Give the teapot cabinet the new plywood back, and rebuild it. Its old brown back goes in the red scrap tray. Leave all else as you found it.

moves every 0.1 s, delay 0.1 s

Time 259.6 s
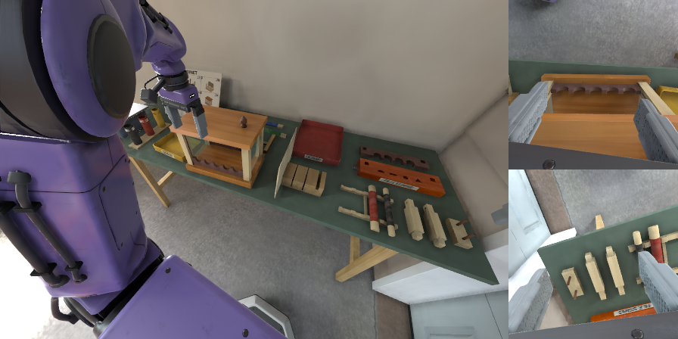C547 R648585286506600504414503551094e572512241 L454573363500600495413503549094e467503279

hold
R500498500 L500498500
R500493500e500493500 L500493500e500493500
R500485500e500485500 L500485500e500485500
R500476500e500477500 L500477500e500477500
R500470499e500474499 L500471499e499474499
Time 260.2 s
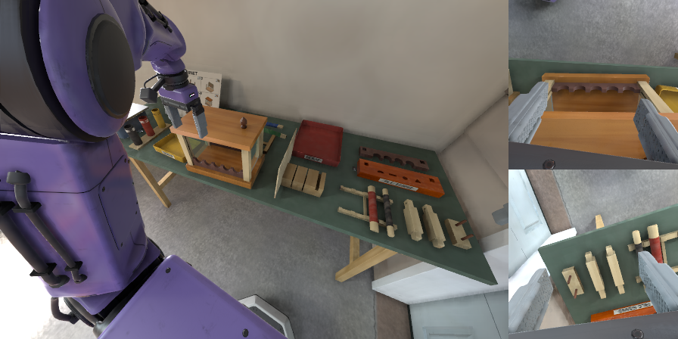C547 R648585286506600504414503551094e572512240 L454572363500600495413503549094e467503279

R500470499e500473499 L500470500e499474499
R500471500e500474499 L500471500e499474499
R500474500e500475500 L500474500e500475500
R500475501e500475500 L500475500e500475500
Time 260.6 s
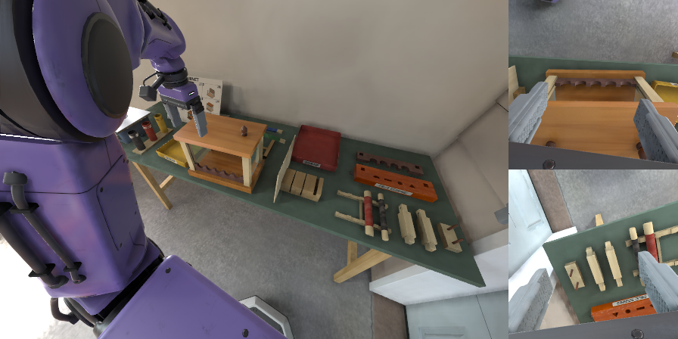C547 R648583286506600504414503551094e572511240 L454571363500600495413503549094e467503279

R500475500e500475500 L500475500e500475500
R500476500e500475500 L500476500e500475500
R500475499e500475500 L500475500e500475500
R500476500e500475500 L500476500e500475500
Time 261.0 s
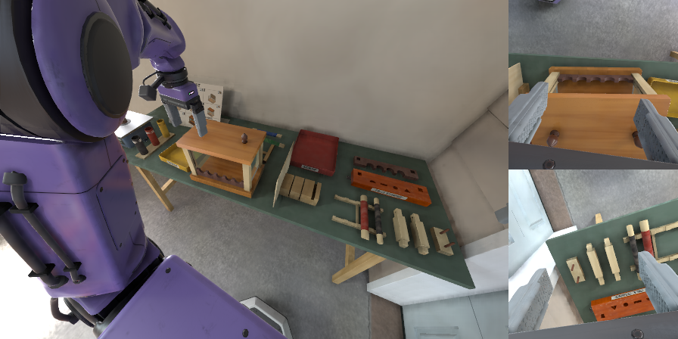C547 R648583286506600504414503551094e572511240 L454571363500600495413503549094e467503279

R500476500e500475500 L500476500e501475500
R500480500e500476501 L500480500e501475501
R500487500e500482502 L500487500e502481501
hold
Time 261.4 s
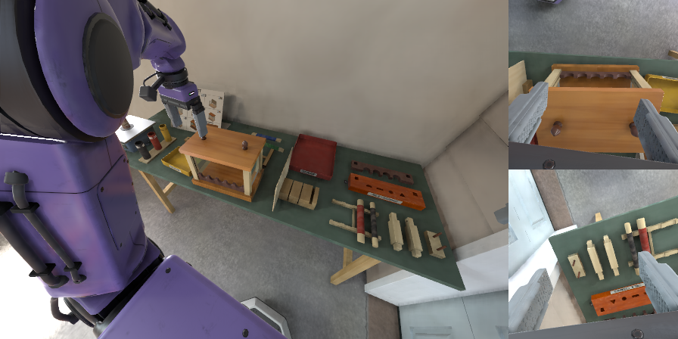C547 R648584287506600504414503551094e572512240 L454572363500600495413503549094e467503279

hold
L500499500
hold
hold
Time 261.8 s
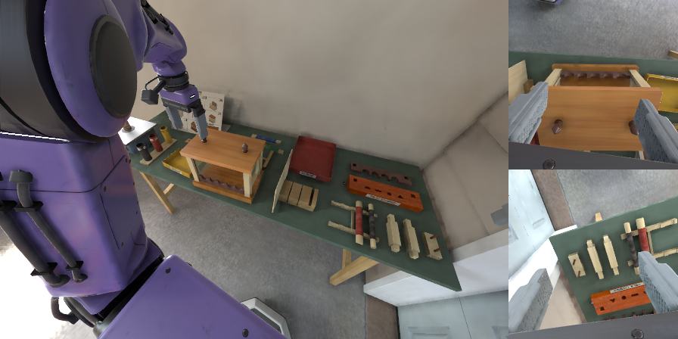C547 R648585286506600504414503551094e572512241 L454573363500600495413503549094e467504279

hold
B502500503
B507500511
B515500525
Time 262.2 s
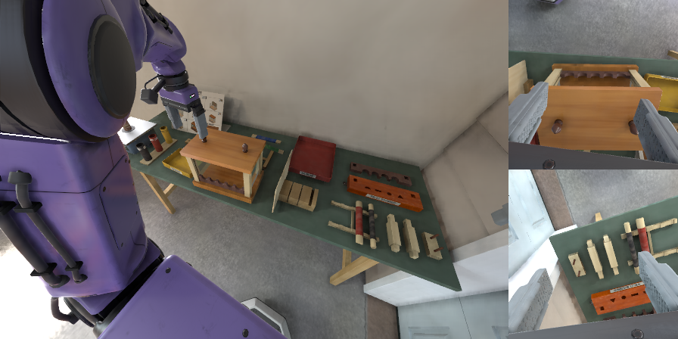C547 R648585287506600504414503551094e572512241 L454573363500600495413503549094e467504280

R500501503 L499501502 B523501540
R499501505 B531502553
R499501506 B538502563
B543503569
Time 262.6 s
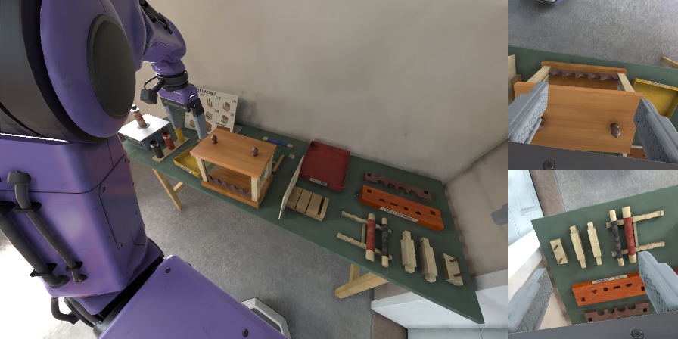C547 R648585287506600504414503551094e572512242 L454572363500600495413502549094e467504280

B545503575
R499500501 L498500500 B546503578
R498499500 B546503576
B544503574
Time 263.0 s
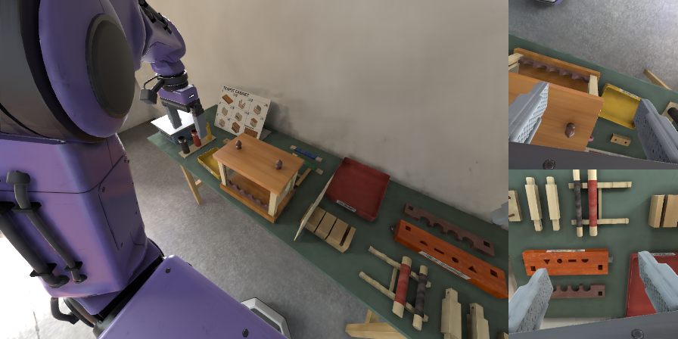C547 R648585287506600504414503551094e572512245 L454573362500600495413503549094e466503281

L499500500 B540503567
R499499499 B535502558
B528502545
R500499496 L500498497 B520501533
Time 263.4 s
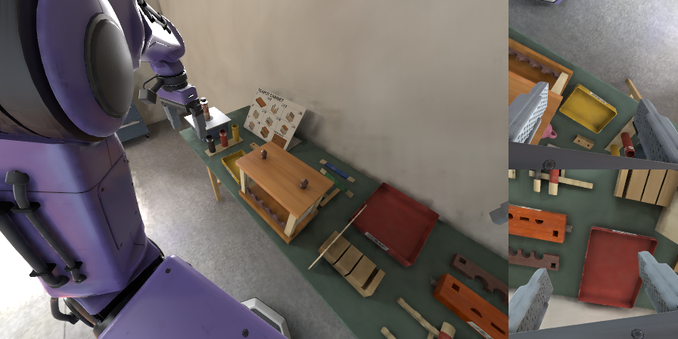C547 R647585287506600503414503551094e572512240 L454573362500600494413503549094e467503278

L501498497 B512501519
R500498495
R501499495
hold
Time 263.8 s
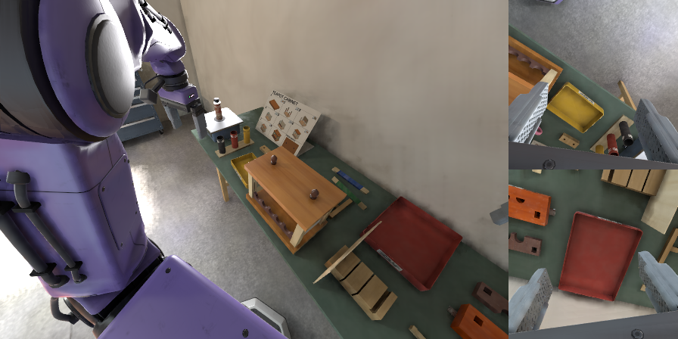C547 R648585287506600503414503551094e572512240 L454573362500600494413503549094e467503279

hold
hold
R499500502
hold
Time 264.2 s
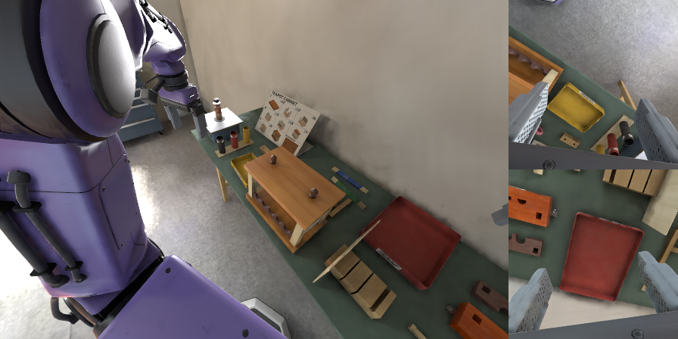C547 R648585286506600504414503551094e572512241 L454573363500600495413503549094e467503280

hold
R500499499
hold
hold
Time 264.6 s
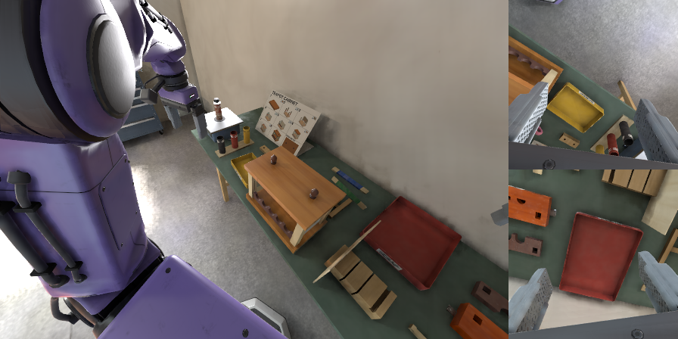C547 R648585286506600504414503551094e572512241 L454573363500600495413503549094e467503279

hold
R490502512502496500460 L507506498499498495500
R480504524504491500460 L514512495499496490500
R468506537507486500460 L521519492498494484500e491498501
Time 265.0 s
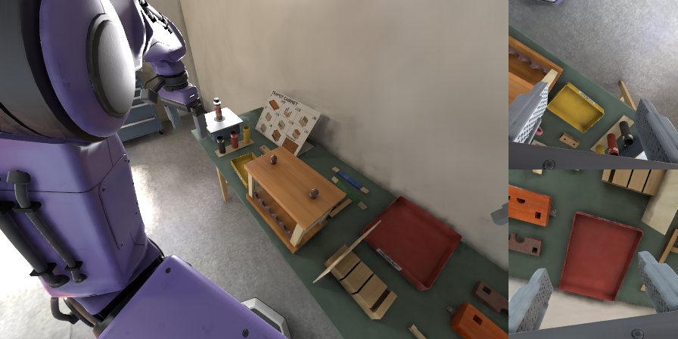C547 R647585287506600504413503550086e572512241 L455573362501600494413504549094e467503279

R462507544509483500489 L523523492497493481500e495499503
R456508547509481501500 L526526492497492479500e497500506
R454509548509481501500 L528526492497492478500e499501508
R454510548509481501500 L529525491497492478500e498502508
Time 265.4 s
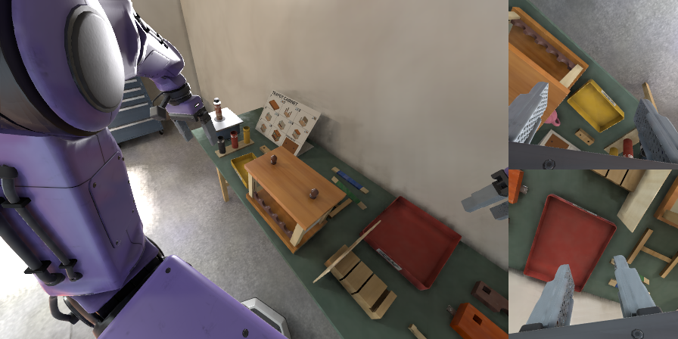C547 R634588304504599515405499532045e567511242 L463581360523597492412524541094e465503280

R454511547510481501500 L528524491497492478500e500503510
R454511546510481501500 L528524491497492479500e503504512
R453512546510482501500 L528524492497492479500e501504514
R452513546510482501500e502505508 L528525492497492478500e500505517
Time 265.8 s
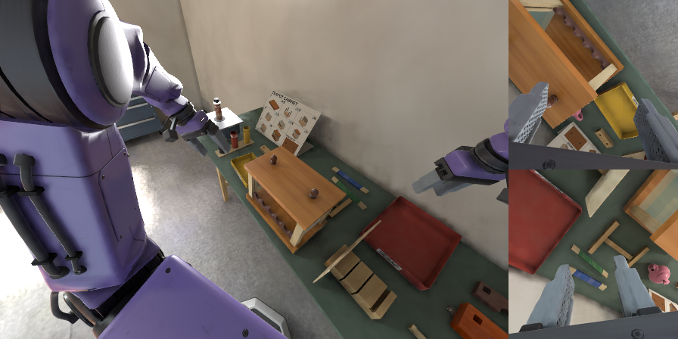C547 R615592325497596527400496505045e563513246 L474590357552585493419551530094e466504285

R451513546510482501500 L527525492497492478500e493505519
R450513543509482501500e507507509 L527526492497492478500e486504522
R449512541509482501500e507509510 L527526491497492478500e477505525
R448512539509482501500 L528527492497491478500
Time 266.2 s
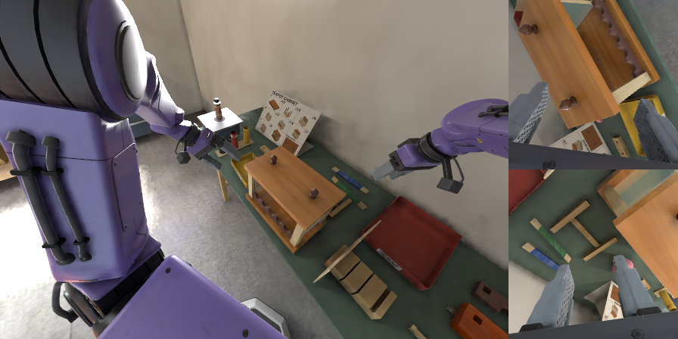C547 R598595341491593535401495485045e564515248 L482598354571571495432570521094e463506290

R447513540510482501500 L528527492497491479500
R447514540510482501500 L528526492497492479500
R448514541509483501500e504521521 L527524491497492479500
R453512538509484501500 L527524491497492478500
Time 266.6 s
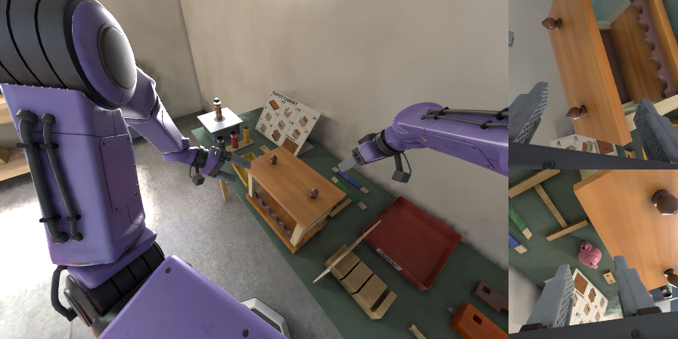C547 R578600356481589542407498463045e565520254 L492607352587549501451586512094e453509302

R458511534508486501500 L526524491497492478500
R467508526507489501500e504520516 L526524492497492478500
R476506519505492500500e504516512 L525523492498492479500
R488502510 L524522492498492480500
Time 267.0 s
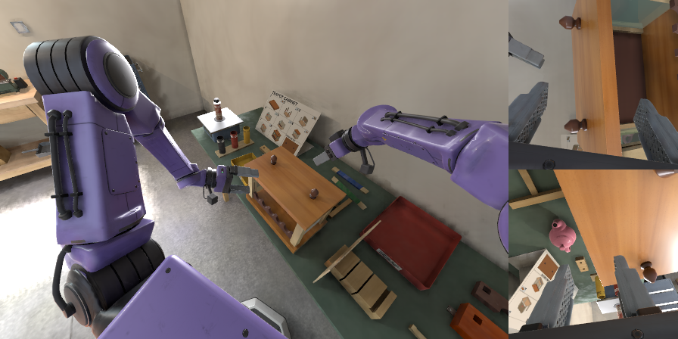C547 R560603370472584546416501446045e566529262 L503617348597521510479598503094e438526321

R496501504501498500500 L521519493498493482500
L516514494498494486500
L511509496499496490500
hold
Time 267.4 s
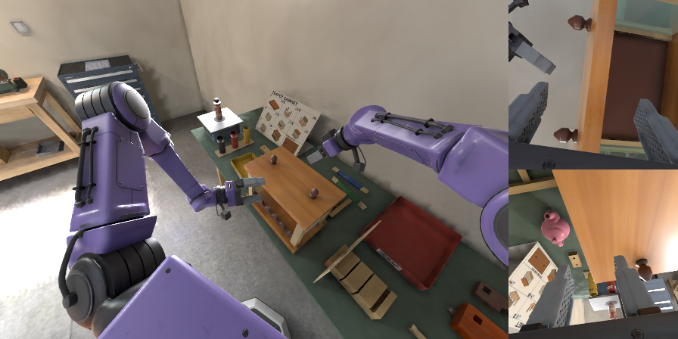C547 R558604372470584546418502443045e566530263 L509623346598501518499600500094e431543330

L502502498
hold
L500500499500500500500
hold
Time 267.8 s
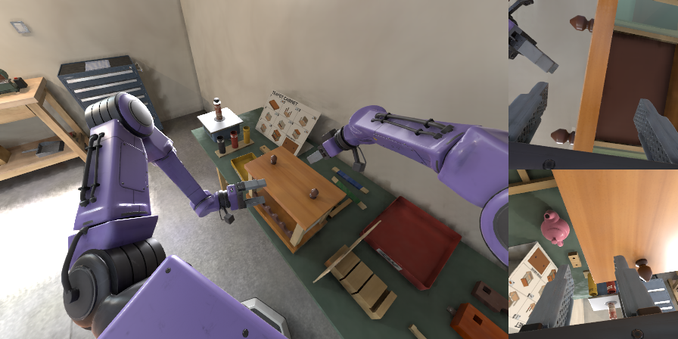C547 R558604372470583546418502443045e566530263 L510624346598498519502600500094e431545331

L502500501500500500466
L510500502
L520500504
L528499506
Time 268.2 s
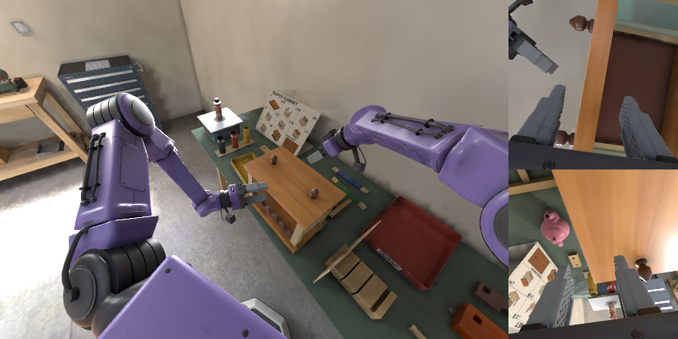C547 R558604372470583547418502443045e567530263 L512624346598498519502600500060e431545331

L531499508
L531499508
L528500507
L523500506
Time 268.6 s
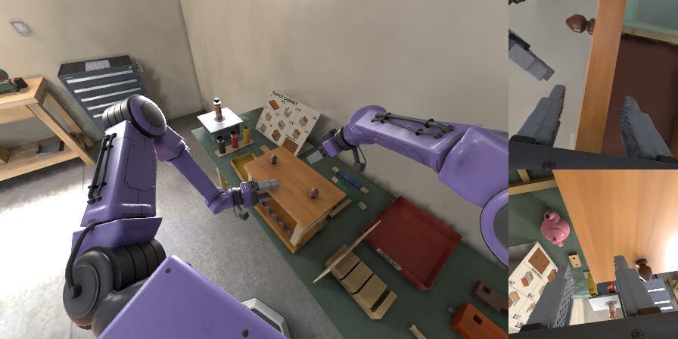C547 R558604372470583547418502444045e566530263 L523624349598498519502600500060e436547333

L517500504
L510500502500499500500
hold
hold
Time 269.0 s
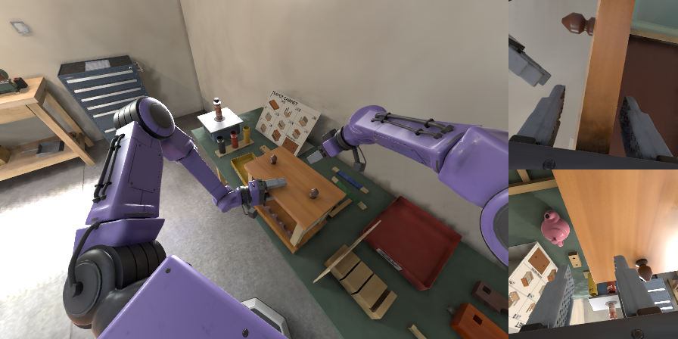C547 R558604372470583547418502443045e566530263 L529624350598498520502600500060e440549334

hold
L500500500500500500460
L500500500500500500460
L500500500500500500460
L500501500499500500473
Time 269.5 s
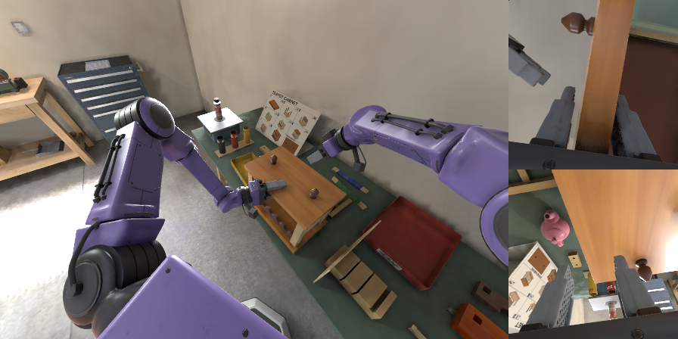C547 R558604372470583547418502443045e567530263 L529624350598497520503600500027e440549334

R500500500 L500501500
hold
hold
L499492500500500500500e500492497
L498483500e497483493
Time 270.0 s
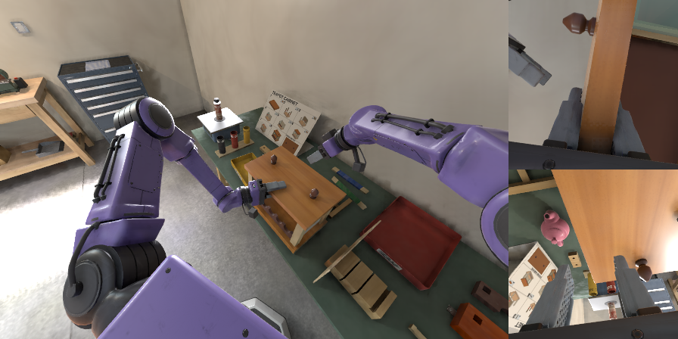C547 R558604372470583547418502443045e566530263 L528624350598498520503600499026e440548334

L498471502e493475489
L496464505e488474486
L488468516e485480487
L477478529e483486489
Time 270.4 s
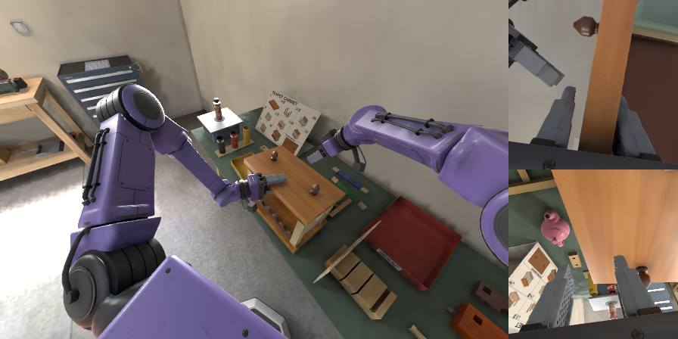C547 R558604372470583546418502443045e566530262 L527615351598499520501600498045e438541330

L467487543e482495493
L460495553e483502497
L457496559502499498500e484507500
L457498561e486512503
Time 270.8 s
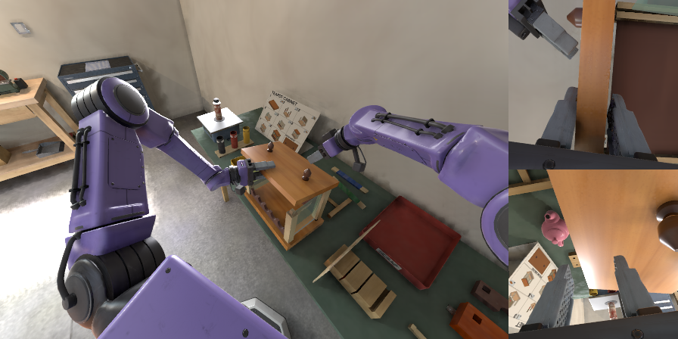C547 R558604372470583547418502443045e566530263 L517612366598499518501600497034e433537328

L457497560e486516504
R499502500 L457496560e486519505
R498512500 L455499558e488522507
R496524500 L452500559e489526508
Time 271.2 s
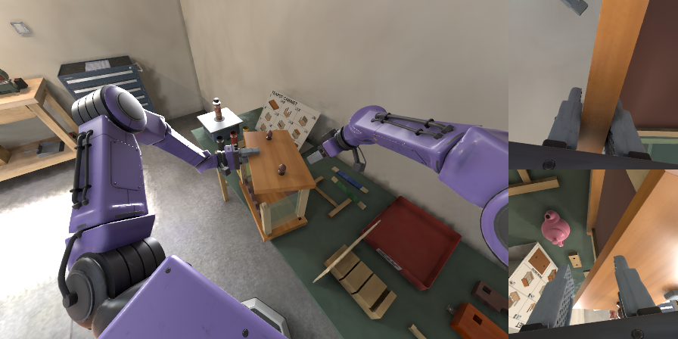C547 R557604372470583547417502444045e565530263 L503611386598499518502600498027e428541329

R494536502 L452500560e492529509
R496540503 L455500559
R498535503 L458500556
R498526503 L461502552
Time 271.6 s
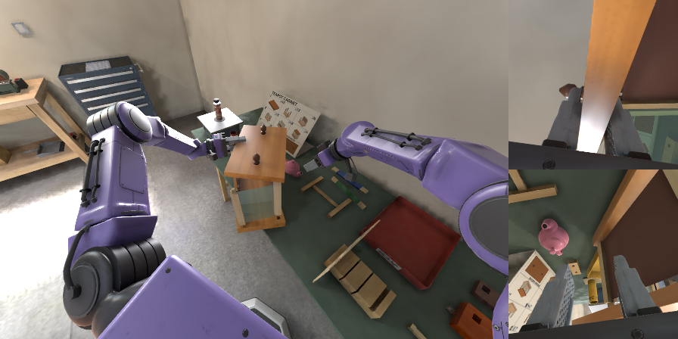C547 R557616373470583547417502444045e566535266 L489611405598497518503600498028e427551333

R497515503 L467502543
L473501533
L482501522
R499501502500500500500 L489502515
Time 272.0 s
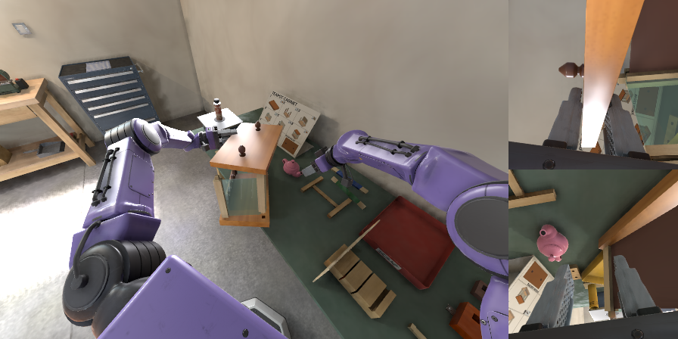C547 R557621373470583547418502443045e567538268 L480611418598498517503600498025e427563336

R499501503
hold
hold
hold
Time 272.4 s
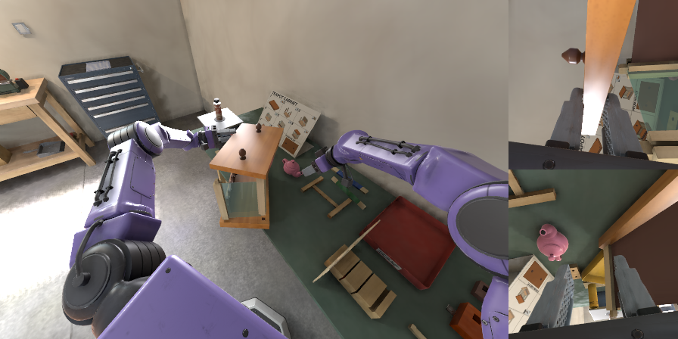C547 R557621373470583547418502443045e567538268 L479611419598497518503600498023e427564336

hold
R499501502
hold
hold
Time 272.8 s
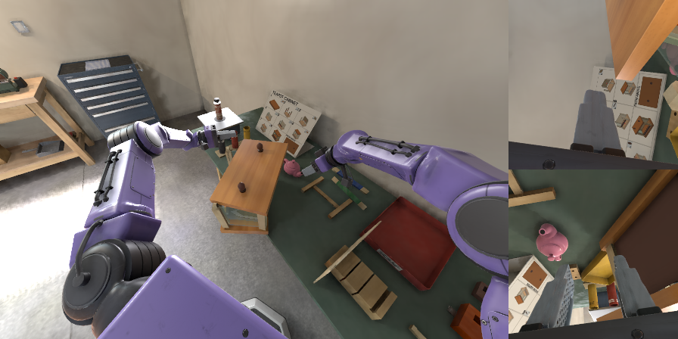C547 R557622373470583547418502443045e568538267 L479612419598497519503600499000e427564334

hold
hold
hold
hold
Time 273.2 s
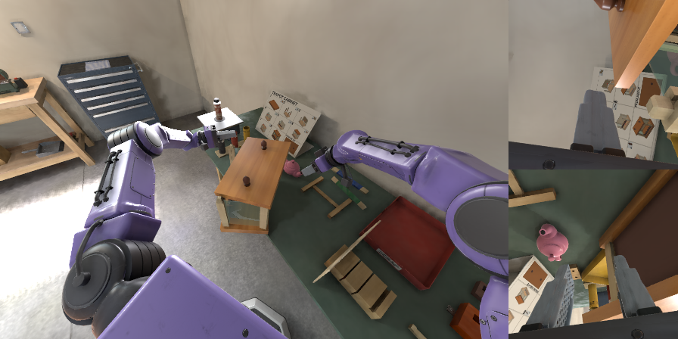C547 R557622373470583547418502443045e568538267 L478612419598497520503600500000e427564335

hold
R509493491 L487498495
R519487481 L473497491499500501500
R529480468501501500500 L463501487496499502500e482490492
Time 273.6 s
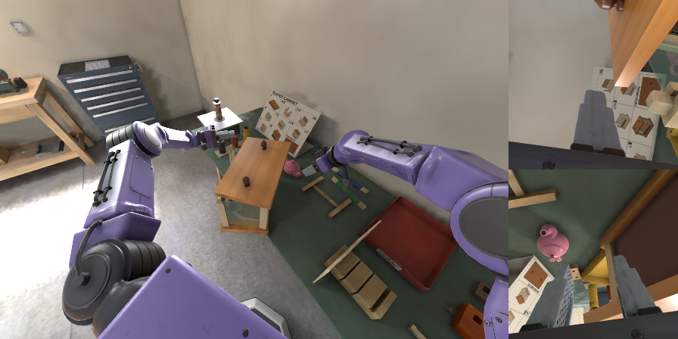C547 R558621371470583547418502443045e568537266 L476612418598497520503600500000e426564334

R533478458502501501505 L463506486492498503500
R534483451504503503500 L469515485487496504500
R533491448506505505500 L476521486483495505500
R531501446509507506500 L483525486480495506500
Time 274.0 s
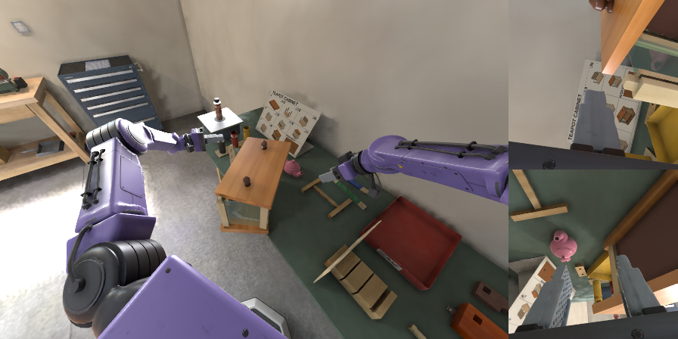C547 R572613354470580552415503447050e581523251 L463616413597505524499599485000e419559331

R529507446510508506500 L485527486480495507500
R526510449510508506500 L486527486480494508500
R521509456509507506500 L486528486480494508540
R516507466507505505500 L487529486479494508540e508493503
